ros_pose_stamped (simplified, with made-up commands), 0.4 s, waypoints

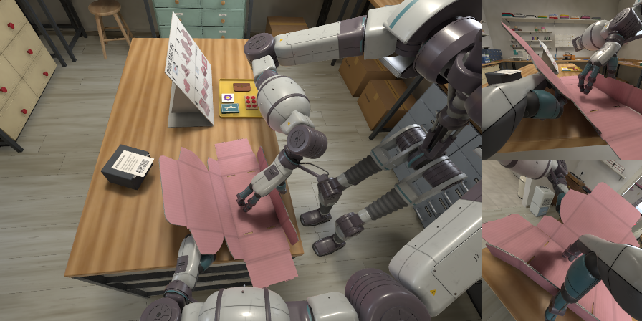R 560 9 861, -5 -1 -100, 99 12 -5, 119, tips 22 -15 152, 30 129 154, 6 130 154. L 750 109 846, -58 -25 -78, -1 96 -29, 0, tips 44 -96 117, 40 -136 150, 8 -50 80. Base. Camera 774 295 1574, -21 -52 -83, -96 29 6
right_pose: {position: {x: 0.5601, y: 0.0088, z: 0.8615}, orientation: {x: -0.665, y: -0.747, z: 0.019, w: 0.017}}
right_gripper: {position: 0.1190}
right_thumb: {thumb_x: 0.0215, thumb_y: -0.0145, thumb_z: 0.1516}
right_index: {index_x: 0.0296, index_y: 0.1285, index_z: 0.1539}
right_middle: {middle_x: 0.0057, middle_y: 0.1303, middle_z: 0.1544}
left_pose: {position: {x: 0.7503, y: 0.1090, z: 0.8456}, orientation: {x: -0.040, y: -0.942, z: 0.143, w: 0.300}}
left_gripper: {position: 0.0000}
left_thumb: {thumb_x: 0.0443, thumb_y: -0.0958, thumb_z: 0.1167}
left_index: {index_x: 0.0402, index_y: -0.1360, index_z: 0.1495}
left_middle: {middle_x: 0.0077, middle_y: -0.0501, middle_z: 0.0802}
base: {forward: 0.0000, left: 0.0000, turn_left: 0.000}

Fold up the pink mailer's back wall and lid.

right_pose: {position: {x: 0.5604, y: 0.0088, z: 0.8611}, orientation: {x: -0.665, y: -0.747, z: 0.019, w: 0.017}}
right_thumb: {thumb_x: 0.0214, thumb_y: -0.0134, thumb_z: 0.1516}
right_index: {index_x: 0.0296, index_y: 0.1299, index_z: 0.1537}
right_middle: {middle_x: 0.0057, middle_y: 0.1304, middle_z: 0.1544}
left_pose: {position: {x: 0.7504, y: 0.1090, z: 0.8455}, orientation: {x: -0.040, y: -0.942, z: 0.144, w: 0.300}}
left_thumb: {thumb_x: 0.0450, thumb_y: -0.0962, thumb_z: 0.1170}
left_index: {index_x: 0.0405, index_y: -0.1359, index_z: 0.1494}
left_middle: {middle_x: 0.0077, middle_y: -0.0500, middle_z: 0.0798}
base: {forward: 0.0001, left: 0.0001, turn_left: 0.000}
